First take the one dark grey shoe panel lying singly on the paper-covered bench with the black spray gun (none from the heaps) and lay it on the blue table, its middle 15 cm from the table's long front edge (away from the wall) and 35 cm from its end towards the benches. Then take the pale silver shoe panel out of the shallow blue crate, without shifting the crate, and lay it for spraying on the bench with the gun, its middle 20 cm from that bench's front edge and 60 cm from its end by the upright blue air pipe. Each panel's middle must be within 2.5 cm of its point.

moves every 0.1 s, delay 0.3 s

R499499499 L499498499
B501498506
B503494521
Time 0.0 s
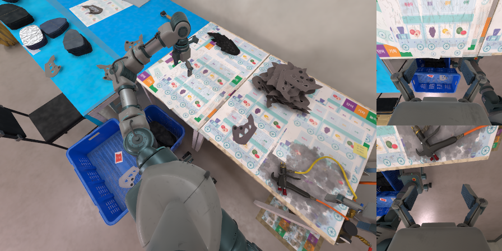C569 R626625220500600500568500427096e597576145 L490633382499600499568500427096e422611355 E547569

L500499499 B506488538
B508485548
B508485549
B506488539
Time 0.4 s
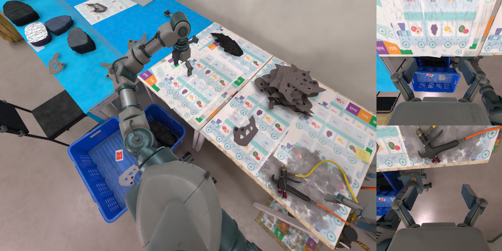C569 R626625220500600500568500427096e596576143 L491633382499600499568500427096e425611355 E547569

B503493522
hold
hold
hold
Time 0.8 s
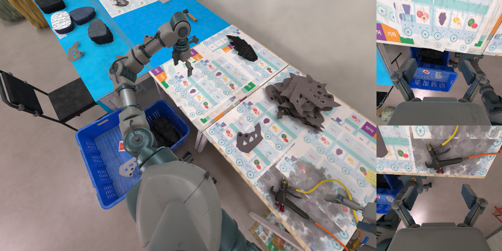C569 R626625220499600500568500427096e596576144 L490633382499600499568500427096e422611356 E547569

hold
hold
hold
hold
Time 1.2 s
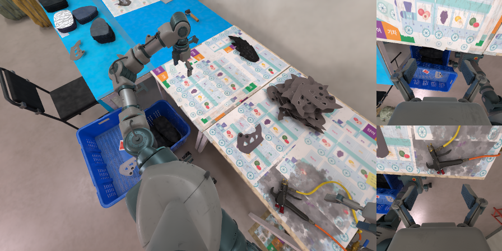C569 R626625220499600500568500427096e597576145 L490633382499600499568500427096e422611355 E547569

hold
R500499497501502501500
R500499494502504502500
R501499491504506503500
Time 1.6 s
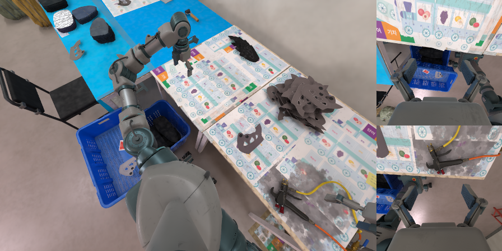C569 R626625220499600500568500427096e597576145 L490633382499600499568500427096e422611355 E547569

R501500489505508505500e497510489
R501501487506509507500e497512488
R500502487508510509500e497517486
R499503488509512511500e498524485
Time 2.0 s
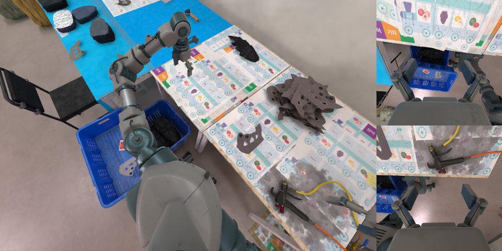C569 R626625217496600504563506423096e597579142 L490633382499600499568500427096e422611354 E547569

R498505490510512512500e499529486
R497507493511512514500e500532488
R496508497512511516500e502535492
R493508503512509518500e503539495
